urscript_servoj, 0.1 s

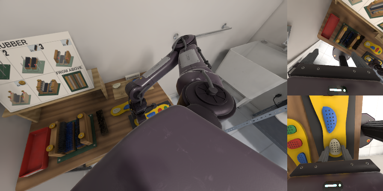R joints 86 61 -119 134 -68 -24 -84, 275 -219 837, 0 -2 -100, -89 45 0, 40. L joints 148 23 -139 80 -84 53 127, 523 233 1221, 0 0 -100, 0 -100 0, 110. Torso joints 747. Base. Head -49 54. Camera 103 -55 1448, 38 -44 -82, -75 -66 0
servoj([1.4953, 1.0627, -2.0685, 2.3385, -1.1863, -0.4141, -1.4661]) # right
rq_move(163) # right
servoj([2.5753, 0.3941, -2.4258, 1.4043, -1.4667, 0.9269, 2.2183]) # left
rq_move(0) # left
set_torso([0.747])
set_base([0.000, 0.000, 0.0000])
set_head([-0.8507, 0.9508])

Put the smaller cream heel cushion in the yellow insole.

servoj([1.4895, 1.0651, -2.0718, 2.3316, -1.1783, -0.4189, -1.4782]) # right
rq_move(175) # right
servoj([2.5744, 0.3928, -2.4260, 1.4028, -1.4668, 0.9275, 2.2180]) # left
set_base([0.000, 0.000, -0.0003])
